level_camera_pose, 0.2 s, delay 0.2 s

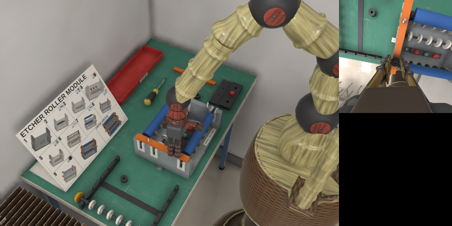R 27 1094 755, -1 100 0, 25 0 97, 27. Base. Camera 1232, 0 76 65, 100 0 0
R507774439499600500525500597027 B500500500

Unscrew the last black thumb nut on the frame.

R507774438500600500446500584018
